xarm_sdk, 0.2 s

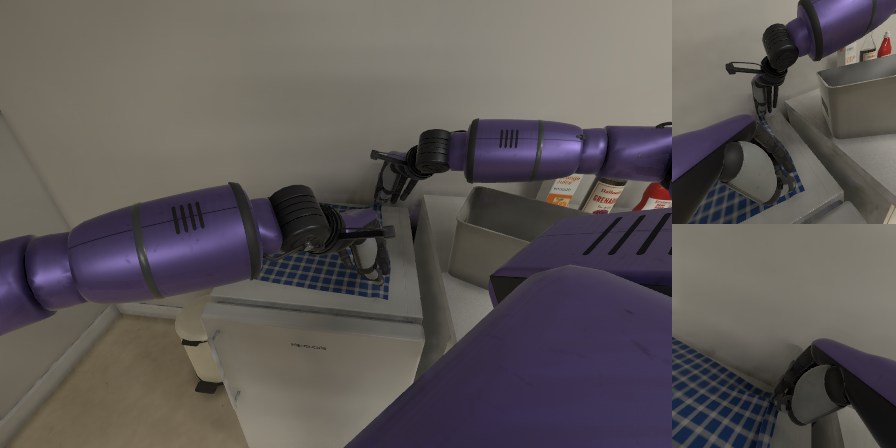R 749 -738 86, 32 7 -95, 69 -70 18, 0, tips 26 78 214, 36 99 219, 7 97 218, -22 95 213, -49 99 191. L 492 -474 86, -22 -31 -92, -65 75 -9, 4, tips 26 -67 217, 36 -98 219, 7 -97 219, -22 -100 213, -48 -103 191. Head -38 34. Camera 130 -55 605, 65 -51 -57, -61 -79 1
right.set_servo_cartesian([749.5, -737.8, 86.2, 169.5, -15.8, 47.5])
right.set_gripper_position(0)
right.move_thumb(26.2, 78.4, 214.2)
right.move_index(36.1, 99.4, 219.0)
right.move_middle(7.1, 96.8, 217.6)
right.move_ring(-22.3, 95.0, 212.6)
right.move_little(-48.6, 98.6, 191.2)
left.set_servo_cartesian([492.1, -474.3, 85.5, -174.3, -21.7, -141.4])
left.set_gripper_position(21)
left.move_thumb(25.8, -67.2, 217.0)
left.move_index(36.5, -98.5, 219.5)
left.move_middle(7.1, -96.6, 218.7)
left.move_ring(-21.7, -99.6, 212.7)
left.move_little(-48.5, -103.3, 191.1)
head.move(-37.9, 34.0)

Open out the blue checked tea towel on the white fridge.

right.set_servo_cartesian([749.6, -737.7, 86.3, 169.5, -15.8, 47.5])
right.set_gripper_position(2)
right.move_thumb(29.6, 97.8, 205.9)
right.move_index(35.3, 84.1, 213.6)
right.move_middle(7.4, 92.2, 215.6)
right.move_little(-48.6, 99.1, 191.2)
left.set_servo_cartesian([500.4, -478.1, 85.2, -174.6, -18.7, -145.7])
left.set_gripper_position(111)
left.move_thumb(25.8, -55.2, 218.0)
left.move_index(36.5, -108.5, 219.5)
left.move_middle(7.1, -108.6, 219.7)
left.move_ring(-21.7, -109.6, 212.7)
left.move_little(-48.5, -112.4, 191.1)
head.move(-37.9, 33.8)
